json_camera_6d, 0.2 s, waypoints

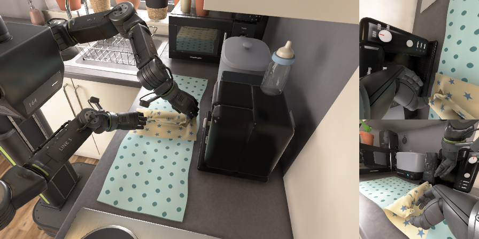R -163 -1 803, 11 12 99, 98 -18 -9, 25, tips 13 21 105, 18 58 105, 3 58 106, -11 58 102, -23 59 92. L 17 -20 751, 10 29 95, -85 -47 23, 26, tips 13 -20 104, 18 -59 105, 3 -59 105, -10 -59 102, -23 -61 92. Camera 615, 3 -72 -69
{"right": {"position": [-0.163, -0.001, 0.803], "rotation": [-0.167, -0.976, 0.138, 0.980, -0.180, -0.088], "gripper": 0.025, "thumb": [0.013, 0.021, 0.105], "index": [0.018, 0.058, 0.105], "middle": [0.003, 0.058, 0.106], "ring": [-0.011, 0.058, 0.102], "little": [-0.023, 0.059, 0.092]}, "left": {"position": [0.017, -0.020, 0.751], "rotation": [-0.511, 0.835, -0.203, -0.854, -0.467, 0.228], "gripper": 0.026, "thumb": [0.013, -0.020, 0.104], "index": [0.018, -0.059, 0.105], "middle": [0.003, -0.059, 0.105], "ring": [-0.010, -0.059, 0.102], "little": [-0.023, -0.061, 0.092]}}

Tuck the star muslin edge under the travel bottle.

{"right": {"position": [-0.161, -0.001, 0.783], "rotation": [-0.167, -0.976, 0.138, 0.980, -0.180, -0.088], "gripper": 0.025, "thumb": [0.013, 0.020, 0.105], "index": [0.018, 0.058, 0.105], "middle": [0.003, 0.059, 0.105], "ring": [-0.011, 0.058, 0.102], "little": [-0.023, 0.059, 0.092]}, "left": {"position": [0.016, -0.043, 0.749], "rotation": [-0.515, 0.810, -0.280, -0.853, -0.453, 0.258], "gripper": 0.026, "thumb": [0.013, -0.020, 0.104], "index": [0.018, -0.059, 0.105], "middle": [0.004, -0.059, 0.105], "ring": [-0.010, -0.059, 0.102], "little": [-0.023, -0.061, 0.092]}}
